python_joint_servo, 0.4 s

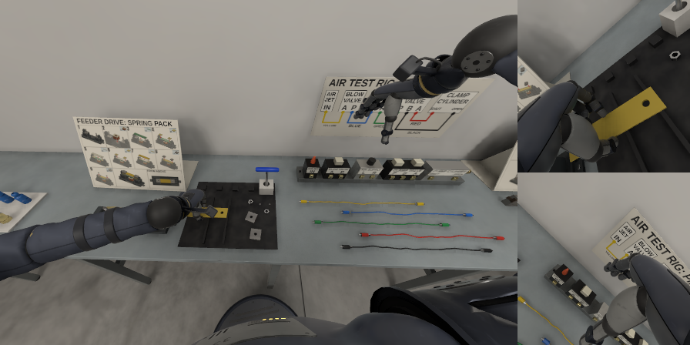R joints 2 111 11 117 95 -60 34, 468 -381 357, 0 0 -100, 100 0 0, 96, tips 15 -12 123, 21 106 124, 4 106 125, -13 107 122, -28 104 102. L joints 63 49 -91 125 25 -69 75, 466 129 67, 3 -1 -100, -98 21 -3, 21, tips 15 -21 124, 15 -69 125, 6 -45 63, -10 -42 56, -22 -42 51. Torso joints 767. Base. Camera 128 -14 620, 65 -12 -75, -18 -98 0
right.servo_j([0.043, 1.942, 0.191, 2.047, 1.662, -1.046, 0.599])
right.gripper.move(0.096)
right.move_thumb(0.015, -0.012, 0.123)
right.move_index(0.021, 0.106, 0.124)
right.move_middle(0.004, 0.106, 0.125)
right.move_ring(-0.013, 0.107, 0.122)
right.move_little(-0.028, 0.104, 0.102)
left.servo_j([1.098, 0.861, -1.585, 2.176, 0.444, -1.203, 1.306])
left.gripper.move(0.021)
left.move_thumb(0.015, -0.021, 0.124)
left.move_index(0.015, -0.069, 0.125)
left.move_middle(0.006, -0.045, 0.063)
left.move_ring(-0.010, -0.042, 0.056)
left.move_little(-0.022, -0.042, 0.051)
torso.move(0.767)
base.move(0.000, 0.000, 0.000)

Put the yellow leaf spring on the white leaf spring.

left.servo_j([1.199, 1.125, -1.540, 2.213, 0.656, -1.047, 1.107])
left.gripper.move(0.006)
left.move_thumb(0.016, -0.033, 0.122)
left.move_index(0.017, -0.059, 0.123)
left.move_ring(-0.010, -0.043, 0.056)
